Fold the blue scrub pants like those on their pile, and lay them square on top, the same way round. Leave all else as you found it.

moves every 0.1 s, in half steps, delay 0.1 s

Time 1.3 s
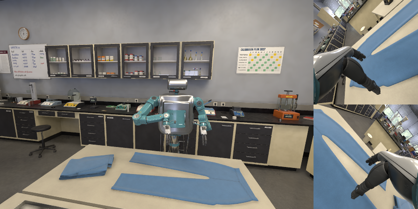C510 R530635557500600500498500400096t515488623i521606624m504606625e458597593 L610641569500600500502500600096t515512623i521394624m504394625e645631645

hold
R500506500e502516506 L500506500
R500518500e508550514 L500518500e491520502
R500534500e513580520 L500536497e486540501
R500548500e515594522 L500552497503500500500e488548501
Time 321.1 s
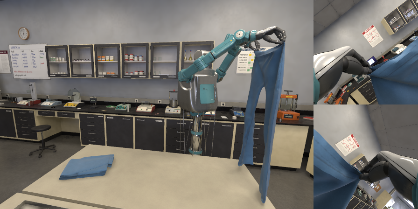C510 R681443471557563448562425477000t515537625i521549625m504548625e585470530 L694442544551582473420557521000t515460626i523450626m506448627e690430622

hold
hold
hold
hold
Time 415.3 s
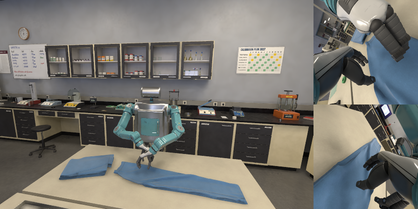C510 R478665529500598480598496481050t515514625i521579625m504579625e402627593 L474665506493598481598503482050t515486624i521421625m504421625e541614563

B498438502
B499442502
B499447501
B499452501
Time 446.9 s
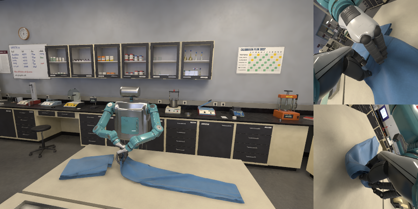C510 R434665540503596471598492482002t515536625i522552626m505553627e357630604 L432666525490599489598508482001t514466624i522450626m502450626e507618576

R505452529e485486494 L508460519
R506452531 L509456524
R505452532 L507454528
R506450533 L506452531
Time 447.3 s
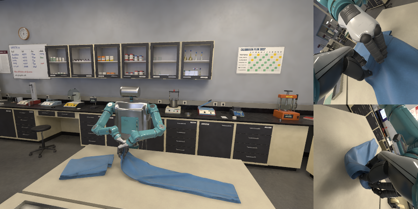C510 R435656546502596471598492482002t515536625i522552626m505553627e354628603 L433656531490599489598508482001t515466624i523450626m507450626e513616576

R506448533 L506450531
R508448532 L506448531
R508448532 L508448529e527478499
R507448528 L508448527
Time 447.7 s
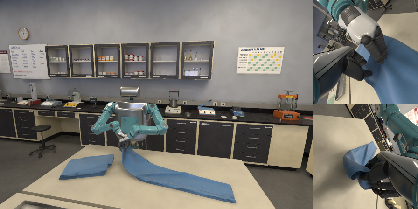C510 R437647551503596471598492482001t515536625i522552626m505553627e353626602 L434647537490599489598508482001t515466624i523450626m507450626e517613577

R507448525 L507448525
R506448521 L506448521
R506448518 L506450518
R508448517 L507450515
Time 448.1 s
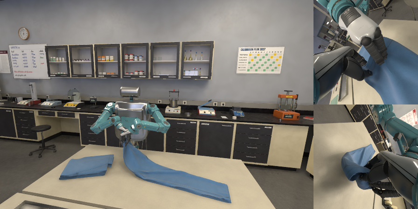C510 R438636556503596471598492482001t515536625i522552626m505553627e354623599 L436636542490599489598508482001t515466624i523450626m507450626e521609576

R508448517 L510450515
R508448517 L510450515
R508448517 L508450514
R508450517 L508452514
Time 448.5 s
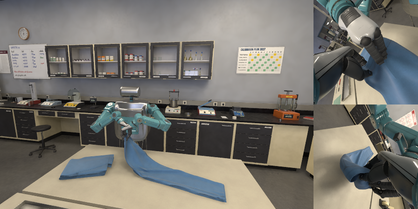C510 R440626560503596472598492482001t515536625i522552626m505553627e356618596 L437626545490599489598508482001t515466624i523450626m507450626e523605575

R508450514 L510452513
R510450513 L509454511
R510452513 L509454511
R510454513 L509456511
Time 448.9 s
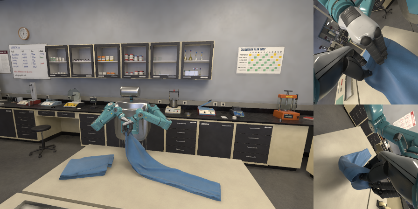C510 R442614563503596472598492482001t515536625i522552626m505553627e360611591 L439614548490599489598508482001t515466624i523450626m507450626e525599574

R509454511e505460483 L510456510
R507456509e498450484 L509458508
R507458509e502454486 L509460508
R509460508 L509462505
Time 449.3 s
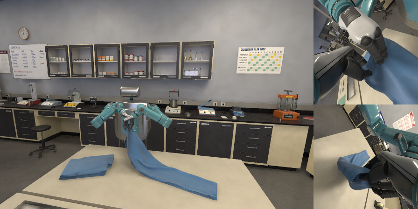C510 R444605565503596472598492482001t515536625i522552626m505553627e361602588 L441605550490599489598508482001t515466624i523450626m507450626e525595574

R508462507 L509464505
R508462507e505462491 L508464504
R507464505e498452491 L508466504
R507466505e499458493 L508470504
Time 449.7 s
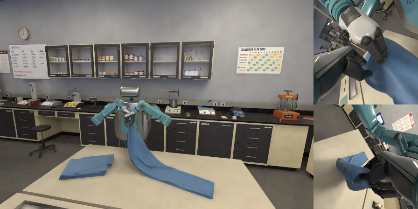C510 R446599566503596472598492482001t515536625i522552626m505553627e362597586 L443598551490599489598508482001t515466624i523450626m507450626e525592573

R505470503 L507472502
R507472502 L506474501
R507474502 L506476501
hold
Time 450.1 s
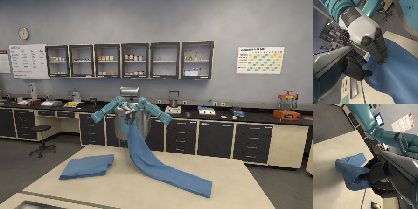C510 R447592566503596472598492482001t515536625i522552626m505553627e364589585 L445592551490599489598508482001t515466624i523450626m507450626e525588572

hold
L500500500
hold
R498498501 L500500500
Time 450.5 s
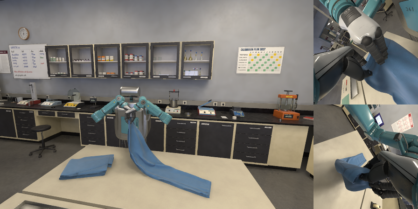C510 R447592566503596472598492482001t515536625i522552626m505553627e364589585 L445591551490599489598508482001t515466624i523450626m507450626e525587572

hold
hold
hold
hold
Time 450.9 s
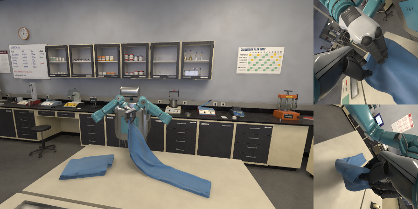C510 R447592566503596472598492482001t515536625i522552626m505553627e364589585 L445591552490599489598508482001t515466624i523450626m507450626e525587572

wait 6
R500496500 L500498500
R500488500e498488501 L500490500e502490503
R498480501e498478504 L500482500e498484504
R498472501e498472507 L501474502e497480505
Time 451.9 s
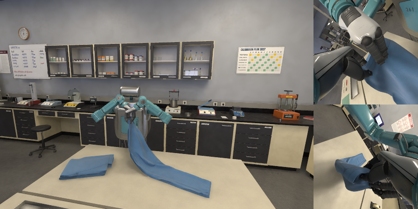C510 R447589566503596472598492482001t515536625i522552626m505553627e364586585 L445589551490599489598508482001t515466624i523450626m507450626e525585573

R498466501e499466508 L501468502e494476505
R498458501e499458508 L500460500e494468505
R498452501e501454507 L500452500e491462505
R498450501e502452509 L500452500e491460505
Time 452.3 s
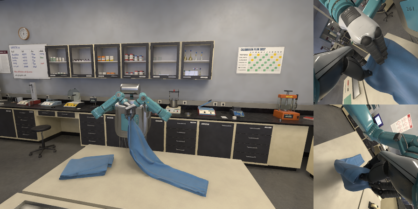C510 R447582567503596472598492482001t515536625i522552626m505553627e364580587 L445582552490599489598508482001t515466624i523450626m507450626e523581573

R500450500e502452509 L500452500e494458505
R500454500e499454508 L500456500498500501500e495460507
R498456501e499454508 L500456500e495460507
R498456501e499456508 L499456498e497458505
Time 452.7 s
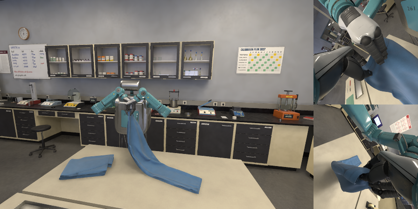C510 R447572567503596472598492482001t515536625i522552626m505553627e365570588 L445572552490599488598508482001t515466624i523450626m507450626e522572574

R500456500e501456507 L499456498e495456504
R500458500e499458506 L500460500e497460505
R500460500e499460506 L502462499e497462505
R497458500e499458506 L500460500e495460504
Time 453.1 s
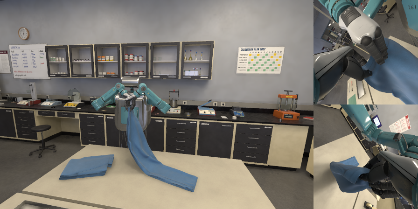C510 R447562567503596472598492482001t515536625i522552626m505553627e365559590 L445562552490599488598508482001t515466624i523450626m507450626e521561576

R497458500e499458506 L500458500e495460504
R498458501e499458506 L500460500e495460504
R500456500e499456506 L500458500e495458504
R500454500e501454504 L502454499e495456504
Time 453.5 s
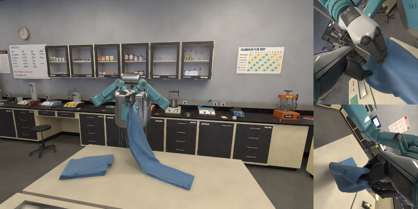C510 R447554567503596472598492482001t515536625i522552626m505553627e365552591 L445554552490599488598508482001t515466624i523450626m507450626e520555576

R500452500e501452504 L500454497e497454502
R500454500e501456504 L499458498e497458502
R500458500e498458504 L500460500e497460502
R498458501e500458503 L500458500e497460502
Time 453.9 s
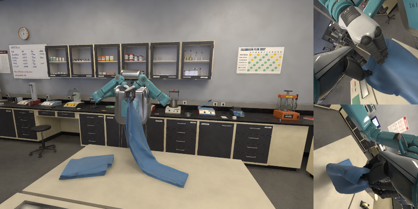C510 R447544567503596472598492482001t515536625i522552626m505553627e365540592 L445544552490599488598508482001t515466624i523450626m507450626e519544577

R497458500e500460503 L500460500e496460501
R499460498e500462503 L500462500e497462502
R500458500e500458503 L500462500e497460502
R500454500e500454503 L500456500e497456502
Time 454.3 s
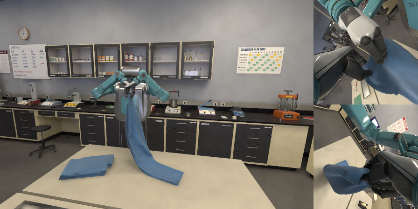C510 R447535566503596472598492482001t515536625i522552626m505553627e365532593 L445535552490599489598508482001t515466624i523450626m507450626e518535578

R498452501e500454503 L500452500500500500500e496454501
R498450501e500452503 L500452500e496454501
R498452501e500454503 L499456498e496456501
R500452500e501454502 L500456500e496456501
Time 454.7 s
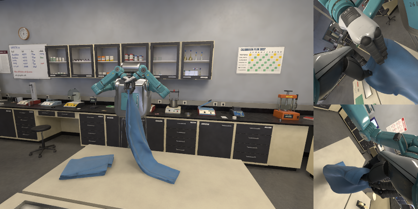C510 R447526566503596472598492482001t515536625i522552626m505553627e365524593 L445526552490599489598508482001t515466624i523450626m507450626e518528578

R500452500e501452502 L500454500e496456501
R500454500e498454501 L500454500e496458501
R498460501e498458501 L500460500e498462501
R498468501e498466501 L500470500e500468503
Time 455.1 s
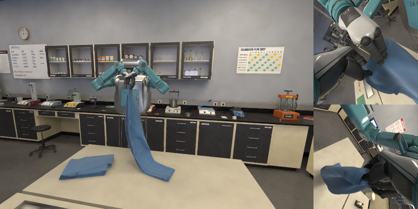C510 R447516566503596472598492482001t515536625i522552626m505553627e365513594 L445516552490599489598508482001t515466624i523450626m507450626e517517578

R500474503e498476501 L502478499
R501482502e500482500 L502486499
Re500494500 L500494500
hold
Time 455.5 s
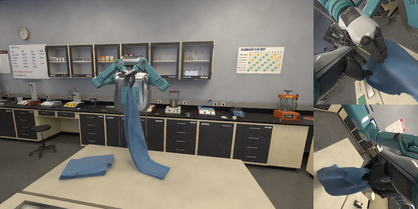C510 R447513566503596472598492482001t515536625i522552626m505553627e365510594 L445513551490599489598508482001t515466624i523450626m507450626e517514578

hold
hold
hold
hold
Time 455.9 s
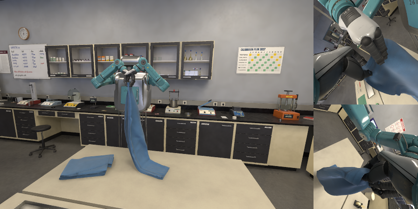C510 R447513566503596472598492482001t515536625i522552626m505553627e365509594 L445513552490599489598508482001t515466624i523450626m507450626e517514578

hold
hold
hold
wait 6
R504488505500498500500 L505490503
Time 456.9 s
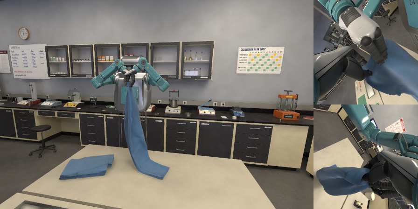C510 R447513566503596472598492482001t515536625i522552626m505553627e365509594 L445513551490599489598508482001t515466624i523450626m507450626e517514578

R506478508 L509482505500498500500
R509474511500496500500 L512476509500496500500
R509472511 L512474509
R509470511498496501500 L512472509500498500500
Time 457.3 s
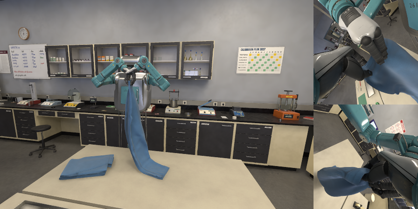C510 R449509568503596472598492484001t515536625i522552626m505553627e366507593 L447509553490599489598508484001t515466624i523450626m507450626e518512578

R509468511 L512472509500496500500
R510468513500496500500 L513470510
R510466513500496500500 L513468510499496498500
R510464513500496500500 L511468511499496498500
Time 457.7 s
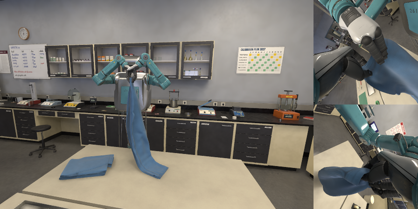C510 R451503570504596472599492487001t515536625i522552626m505553627e369503593 L449503555490599488599508486001t515466624i523450626m507450627e519509578

R507464512500496500500e501464502 L511468511500496500500
R507464512500494500500e495454504 L511466511500496500500
R506462511 L512466509500494500500e510474503
R505462509500496500500e505478503 L509466508500494500500e514468504
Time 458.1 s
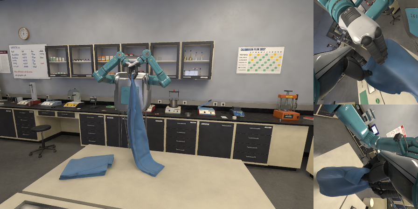C510 R453496572505596472599492490001t515536625i522552626m505553627e370496593 L451496557491599488599508490001t515466624i523450626m507450627e520504578

R505462509499494498500e504466505 L509466508500494500500e511468504
R505464509500494500500e496456508 L508468507
R502464509500494500500e496460508 L507468505500496500500
R499466506500494500500 L502468503500494500500
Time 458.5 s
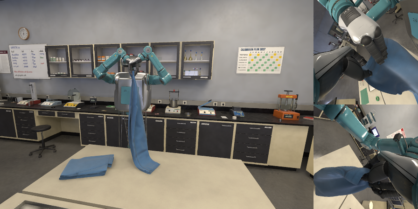C510 R454489574506596472600492494001t515536625i522552626m505553627e371488594 L453489559491599488599508493001t515466624i523450626m507449627e521498579

R500466503500494500500e499468508 L502468503499494498500
R500466503500494500500e497464510 L501470502499492498500
R497466502497492500500e499470508 L500470500500492500500e501468504
R493464501499490498500 L497468500500492500500e507462509
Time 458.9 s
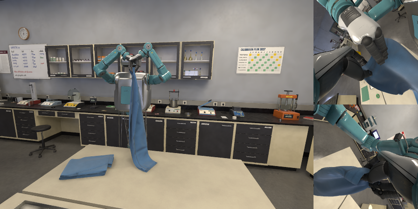C510 R454483574507596472600492499001t515536625i522552626m505553627e371482596 L454482559492599487600508499001t515466624i523450625m508449627e520493579

R490464500500490500500 L496468498500490500500
R487464500500492500500e497472510 L493468498500490500500
R486466501500492500500e491468512 L492470499500490500500
R483468501500490500500e493472511 L490472500500490500500
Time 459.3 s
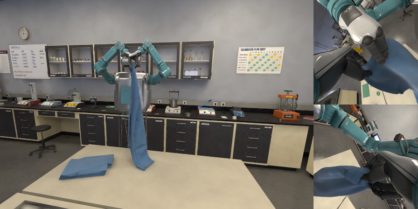C510 R452475574509596473599492507001t515536625i522552626m505553627e371475598 L452475559493599487599508506001t514466624i523451625m508449627e519485580

R482472499500490500500 L490474500500490500500
R482474499500492500500 L490478497497492500500
R482478499500492500500 L490482497497492500500
R482484499500490500500 L489488499500490500500
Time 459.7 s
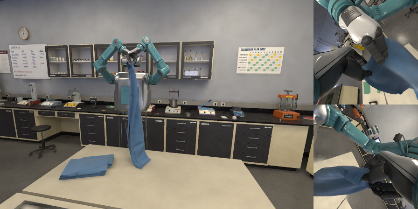C510 R448470574511596474599492513001t515536625i522552626m505553627e371473599 L450470559494599486599508513001t514466624i523451625m508449627e517480581

R480488498500492500500 L488492497500490500500
R479494499498494501500 L488496497
R478496497498496501500 L485498497500496500500
R479496496500496500500 L483500495500496500500
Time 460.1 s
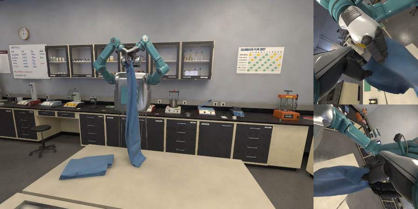C510 R444469573512596474598492518001t515536625i522552626m505553627e369473599 L447469558495599486598508518001t514466624i523451625m508449627e515479581

R478496495500496500500 L482500494499496498500
R475496494500496500500 L481500492499496498500
R474496493 L478500492
R474498493500498500500 L478502492498496501500
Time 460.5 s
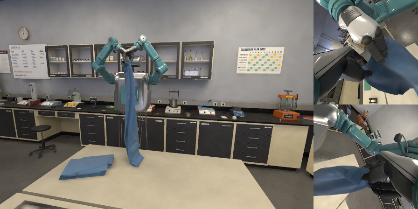C510 R440468572513596474597492521001t515536625i522552626m505553627e367474599 L444468557496599486598507521001t514466624i523451625m508449627e512478580

R474498493500496500500 L478502492
R473498491e482498504 L477502490500498500500
R473498491500498500500e479494506 L477500490500496500500
R473496491500498500500e481492508 L477500490
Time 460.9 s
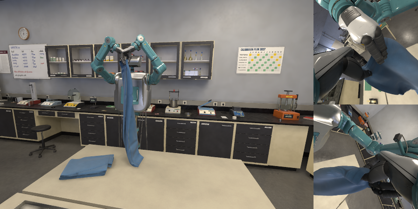C510 R434469570514596475597492523001t515536625i522552626m505553627e363474599 L438468555495599486597508523001t514466624i523451625m508449627e508476580

R474496493500498500500e482492506 L477500490
R475498491498498501500 L477502490499498498500
R475498491498498501500 L479502489499496498500
R477498493500498500500 L480502490
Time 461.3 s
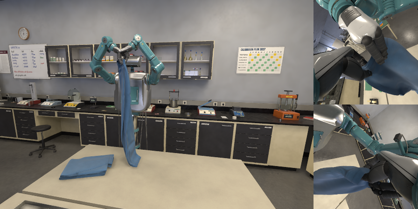C510 R429468568514596475596492525001t515536625i522552626m505553627e360473600 L433468553496599486596507525001t514466624i523451625m508449627e504475580

R477498493500498500500 L481502492500498500500
R479498493500498500500 L483502491
R482496494e489492506 L484500492498498501500
R488496497e489490506 L491500495
